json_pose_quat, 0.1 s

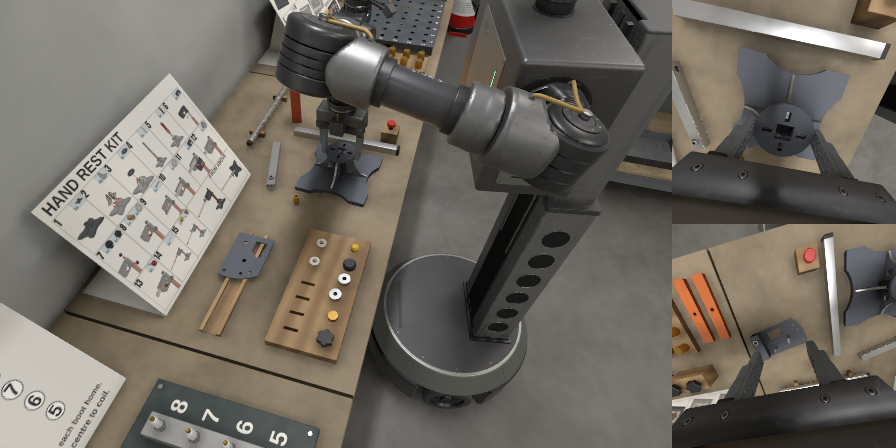R 389 -300 189, 0 0 -100, 19 98 1, 60. L 404 -40 80, 0 0 -100, -97 24 0, 75. Base. Camera 351 769 771, 5 -64 -77, -100 -9 1
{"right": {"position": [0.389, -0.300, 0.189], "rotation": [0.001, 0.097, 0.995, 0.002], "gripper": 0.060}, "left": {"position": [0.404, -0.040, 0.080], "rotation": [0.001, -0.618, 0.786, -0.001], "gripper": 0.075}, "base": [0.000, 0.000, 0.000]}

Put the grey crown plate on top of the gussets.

{"right": {"position": [0.389, -0.300, 0.190]}, "left": {"position": [0.404, -0.040, 0.078], "gripper": 0.066}}
